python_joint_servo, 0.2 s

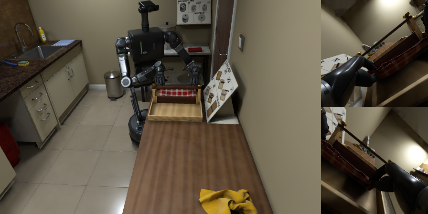R joints 36 6 -62 112 -43 -101 64, 486 -22 61, 56 -19 -80, 76 -25 59, 0, tips 14 45 125, 25 56 127, 6 59 124, -10 43 56, -22 42 51. L joints 25 31 -14 105 50 -42 -12, 581 184 59, 51 -30 -81, -70 40 -59, 2, tips 15 -43 124, 23 -57 125, 7 -61 125, -10 -43 56, -22 -42 51. Torso joints 248. Base. Camera 1894 -475 833, -81 25 -54, 32 95 -4
right.servo_j([0.624, 0.097, -1.087, 1.946, -0.747, -1.762, 1.114])
right.gripper.move(0.000)
right.move_thumb(0.014, 0.045, 0.125)
right.move_index(0.025, 0.056, 0.127)
right.move_middle(0.006, 0.059, 0.124)
right.move_ring(-0.010, 0.043, 0.056)
right.move_little(-0.022, 0.042, 0.051)
left.servo_j([0.430, 0.546, -0.250, 1.830, 0.870, -0.730, -0.203])
left.gripper.move(0.002)
left.move_thumb(0.015, -0.043, 0.124)
left.move_index(0.023, -0.057, 0.125)
left.move_middle(0.007, -0.061, 0.125)
left.move_ring(-0.010, -0.043, 0.056)
left.move_little(-0.022, -0.042, 0.051)
torso.move(0.248)
base.move(0.000, 0.000, 0.000)

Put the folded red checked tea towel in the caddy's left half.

right.servo_j([0.614, 0.089, -1.090, 1.955, -0.720, -1.786, 1.119])
right.move_thumb(0.017, 0.064, 0.117)
right.move_index(0.021, 0.043, 0.122)
right.move_middle(0.006, 0.055, 0.122)
right.move_little(-0.021, 0.041, 0.051)
left.servo_j([0.416, 0.561, -0.248, 1.849, 0.859, -0.763, -0.184])
left.gripper.move(0.000)
left.move_thumb(0.017, -0.059, 0.117)
left.move_index(0.022, -0.048, 0.122)
left.move_middle(0.006, -0.053, 0.122)
left.move_ring(-0.011, -0.042, 0.056)
left.move_little(-0.021, -0.041, 0.052)
